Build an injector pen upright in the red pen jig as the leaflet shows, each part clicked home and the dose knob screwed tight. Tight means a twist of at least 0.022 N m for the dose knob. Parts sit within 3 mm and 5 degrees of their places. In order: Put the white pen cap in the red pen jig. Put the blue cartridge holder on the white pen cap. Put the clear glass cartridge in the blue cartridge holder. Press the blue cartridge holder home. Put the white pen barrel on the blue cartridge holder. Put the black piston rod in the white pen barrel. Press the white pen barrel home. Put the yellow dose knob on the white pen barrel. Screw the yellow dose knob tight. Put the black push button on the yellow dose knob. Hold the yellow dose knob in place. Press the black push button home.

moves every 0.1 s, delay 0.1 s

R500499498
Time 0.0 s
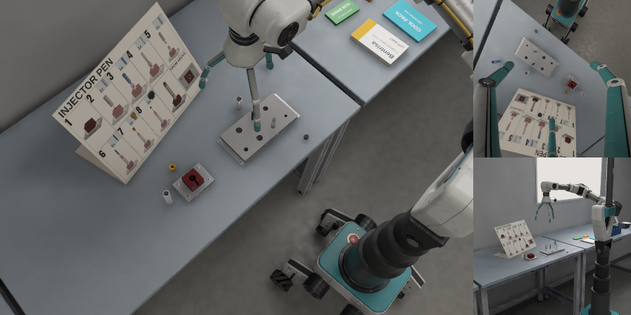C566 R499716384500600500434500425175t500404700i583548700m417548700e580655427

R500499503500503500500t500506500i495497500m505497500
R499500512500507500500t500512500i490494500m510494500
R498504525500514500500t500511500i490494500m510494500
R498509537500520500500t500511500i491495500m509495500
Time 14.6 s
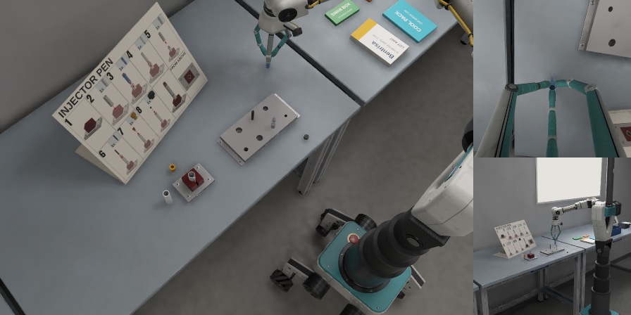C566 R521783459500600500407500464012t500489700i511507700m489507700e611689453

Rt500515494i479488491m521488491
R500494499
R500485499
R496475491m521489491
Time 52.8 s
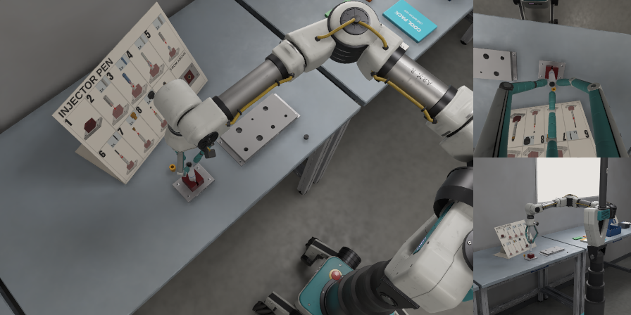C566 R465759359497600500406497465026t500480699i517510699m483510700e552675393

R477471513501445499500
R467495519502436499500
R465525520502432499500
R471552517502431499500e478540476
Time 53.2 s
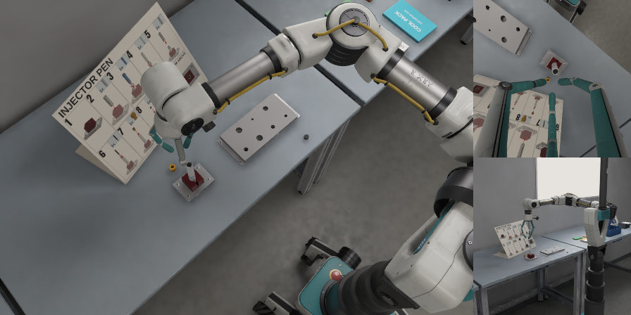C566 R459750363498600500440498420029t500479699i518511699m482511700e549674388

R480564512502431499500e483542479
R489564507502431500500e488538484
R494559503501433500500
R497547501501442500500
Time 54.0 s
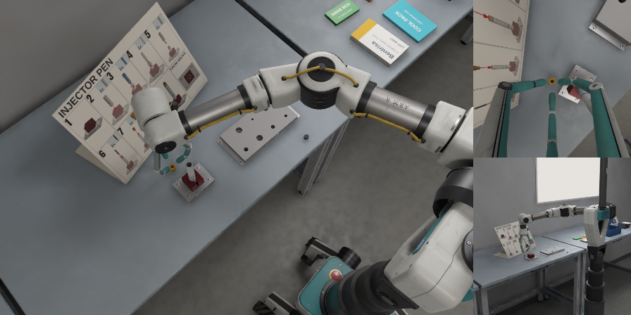C566 R450784369501600500568499426029t500479699i518511699m482511700e541697378

hold
R500499499500500500500
hold
hold
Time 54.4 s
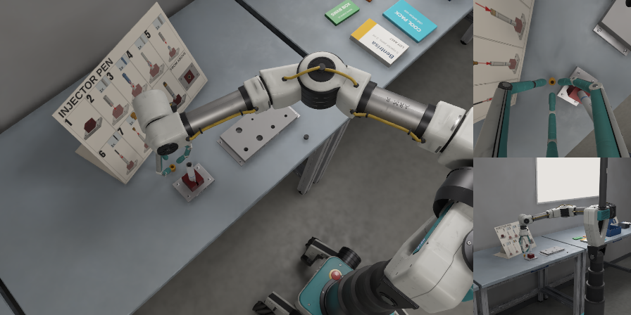C566 R450784369500600500570500429029t500479699i518511699m482511700e541697379

R501505498
R501511497
R500518497
R500520498
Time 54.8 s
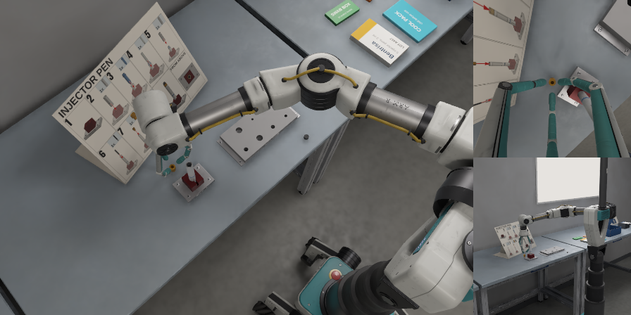C566 R450786369500600500570500429029t500479699i518511699m482511700e541698378

R500517499
R501513499
R501507498e498503496
Re497500496
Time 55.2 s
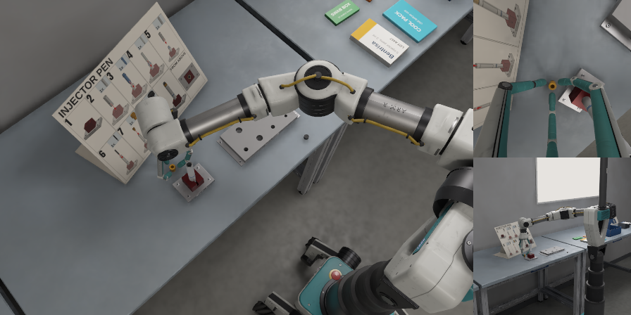C566 R449792369500600500570500429029t500479699i518511699m482511700e540702376

hold
hold
hold
Rt500502500i498499500m502498500
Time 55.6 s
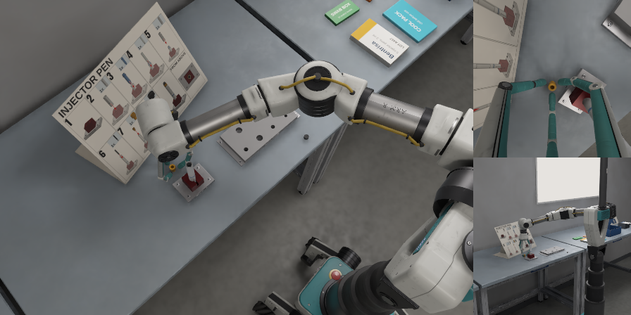C566 R450793369500600500570500429029t500479699i518511699m482511700e540701376

Rt500504500i496498500m504497500
Rt500504500i496498500m504497500
Rt500504500i496498500m505498500
Rt500504500i496498500m505498500
Rt500504500i496497500m504498500
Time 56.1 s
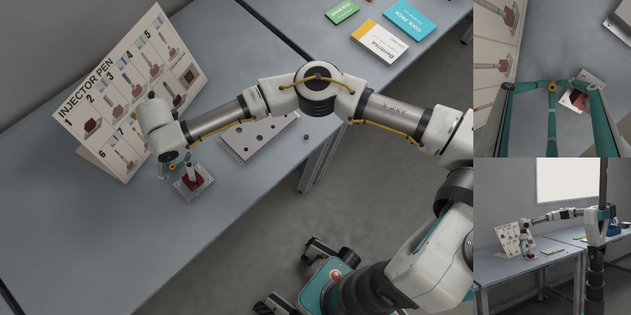C566 R450793369500600500570500429019t500484699i514508699m487507700e540701376

Rt500499500i500499500m500499500
Rt500504499i495497498m505497498
Rt500508497i489494496m511494496
Rt500512496i486492494m514492494
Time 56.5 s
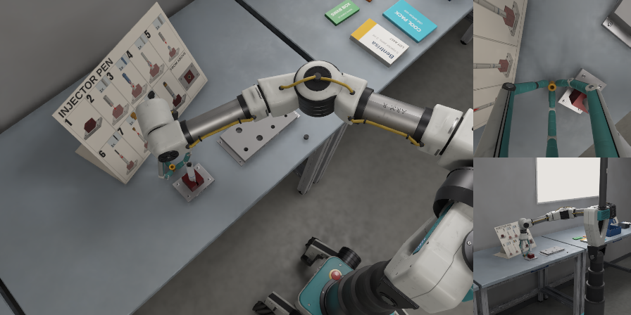C566 R450793369500600500570500429015t500485700i513507700m489506700e540701376

R500498499500499500500
R500491499500493500500
R501481498500486500500i487491495m513493495
R502466498500476500500
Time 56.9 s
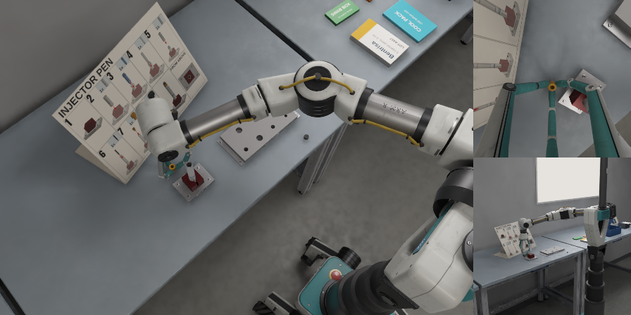C566 R449793369500600500571500430013t500487699i511507699m490506699e540701376

R504454497500467500500
R508441494500462500500e508468515
R514435490500460500500e510463518
R521431486500460500500e514459521
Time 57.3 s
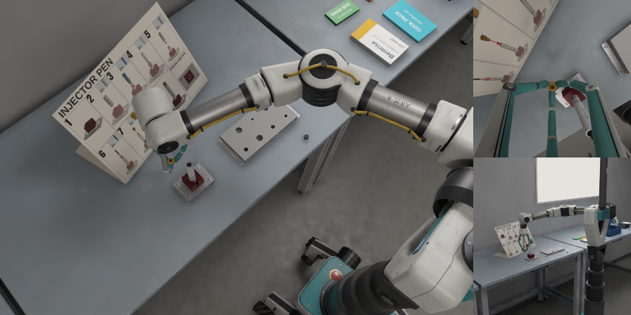C566 R450779368500600500591500458013t500487699i512507699m490506699e542694380

R526434483500460500500
R531444480500460499500
R532458479500461499500
R526481483500467499500
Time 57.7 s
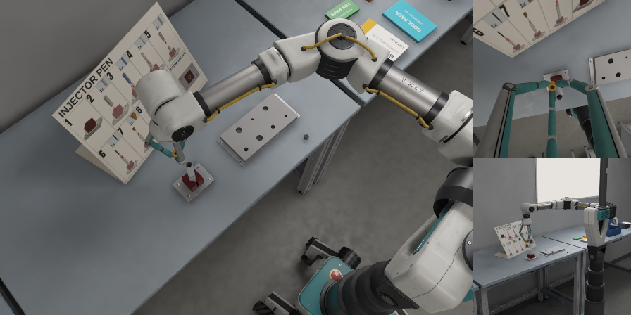C566 R458757363499600500600501504013t500487699i512507699m490506699e548681388

R516500489500474499500
R507509494500484499500
Ri487490495m513494495
hold
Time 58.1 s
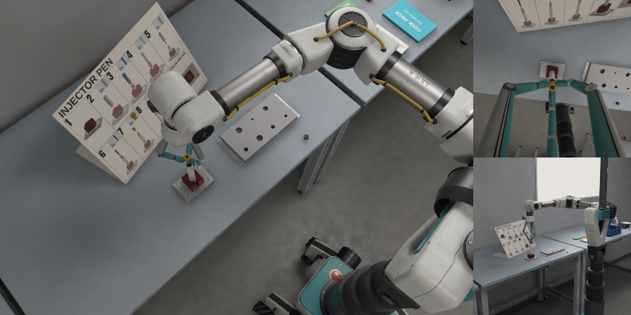C566 R465754359500600500593500537013t500487699i512507699m490506699e551680392

R501499498
hold
hold
R500501497501500499500
R500503496502500499500
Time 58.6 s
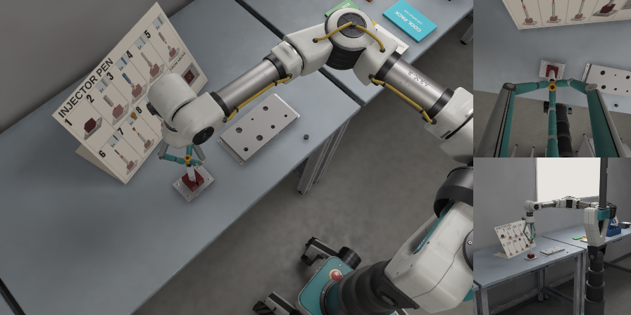C566 R465754359500600500592500539013t500487699i512507699m490506699e551680392

R500505496503500499500
R500505497e498500498
R501506498e499500499
R500506499
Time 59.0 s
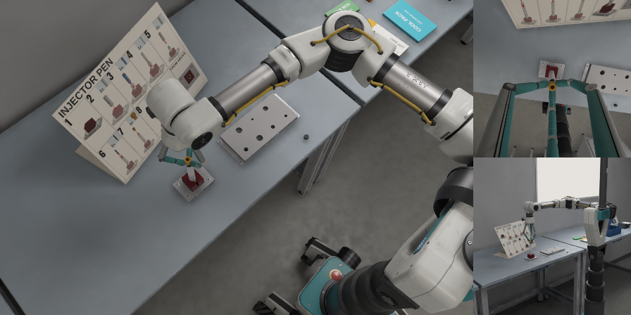C566 R465756358501600502592498539013t500487699i512507699m491506699e550680391

R500506499
R500505499
R500504498
R501503498500503500500
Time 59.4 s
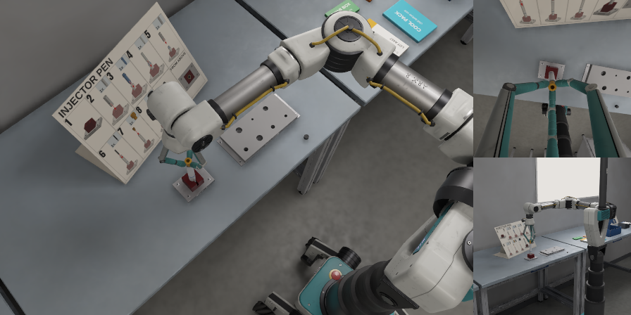C566 R465758359501600503592498539013t500487699i512507699m491506699e550681391

R500501498500514500500
R500500499500529500500
R499500499500547500500e499498498
R499500499500561500500t500509497i486491494m511493496
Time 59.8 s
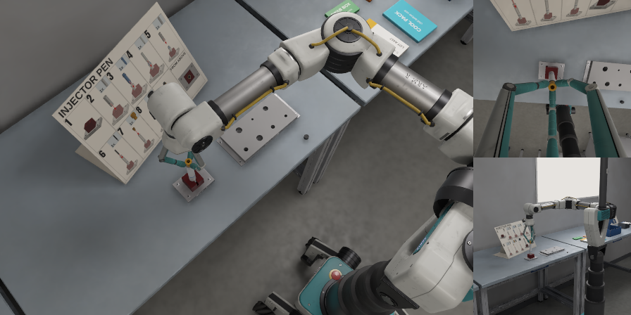C566 R465759358501600502597498526013t500487699i512507699m491506699e550681391

R499500499500569500500
R500500499500572500500e498497498
R500500499500572500500
R500500499500572500500e499494499
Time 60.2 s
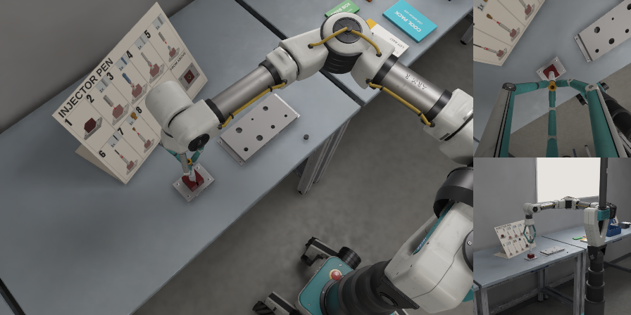C566 R465759358502600501588498453013t500487699i512507699m490506699e549681390

R500500499500573500500
R500500500500573500500
R500500500500573500500e501495501
R500500500500572500500
